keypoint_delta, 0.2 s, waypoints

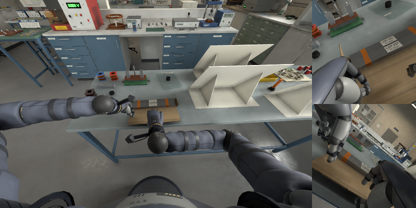R -25 490 316, -5 90 43, -8 -43 90, 17, tips 15 24 124, 15 69 125, 7 44 74, -10 40 66, -21 39 60. L -132 487 348, 30 95 -7, 9 -10 -99, 0, tips 14 -41 124, 17 -52 126, 7 -44 68, -10 -41 60, -21 -40 54. Base. Head 0 49. Camera 518, 0 75 66, 100 0 0

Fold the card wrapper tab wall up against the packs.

R500499501499498504500502496t500501500i499500500m500500499r500500500l500500499 L499503499t501496499i500504498r500500500l501500500
